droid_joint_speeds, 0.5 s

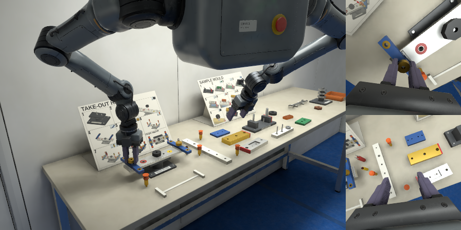R joints 4 76 -57 130 -7 -52 -92, 341 -305 195, 53 0 -85, 0 -100 0, 66. L joints 71 35 -121 98 -50 -21 -67, 371 198 90, 1 0 -100, -60 -80 0, 28. Torso joints 671. Base. Camera -585 478 618, 85 -42 -33, -45 -89 -3

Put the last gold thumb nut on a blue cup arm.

[0.00, 0.00, 0.00, 0.01, -0.01, 0.00, 0.01, 0.30, 0.10, -0.05, -0.15, 0.01, 0.09, 0.08, -1.99, 1.00, -0.002, 0.000, 0.000, 0.000]
